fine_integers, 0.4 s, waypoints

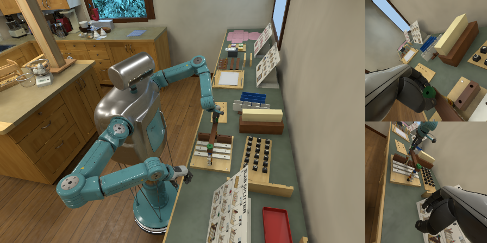R 359 -310 1074, 0 0 -100, 71 70 0, 33, tips 15 23 124, 22 70 125, 4 71 125. L 446 203 1043, -2 0 -100, -19 -98 1, 27, tips 15 -26 124, 21 -68 125, 4 -68 125. Base. Camera 582 -832 1893, -25 73 -63, 96 25 -9
35855,-30961,107427,12094,28976,63,3275,1487,2284,12432,2152,7040,12507,407,7079,12513,44617,20348,104258,31226,-2921,-270,2730,1541,-2561,12406,2070,-6811,12530,392,-6771,12508,0,0,0

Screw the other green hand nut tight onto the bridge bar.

35802,-30935,107422,12093,28972,62,3251,1467,2304,12389,2162,6956,12560,388,7075,12467,44610,20341,104263,28708,-12604,-193,1221,1720,-4393,11867,2023,-5315,12134,442,-6189,12275,0,3,0
